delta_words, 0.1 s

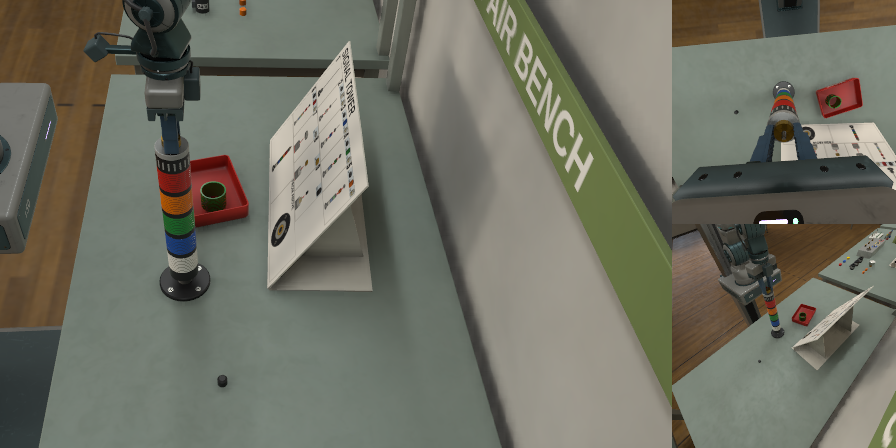R -180 666 803, 0 100 0, -11 0 99, 26. Base. Camera 1000, 7 72 70, 100 -9 0

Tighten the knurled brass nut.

R near 1 ccw 11 open 12 B500500500
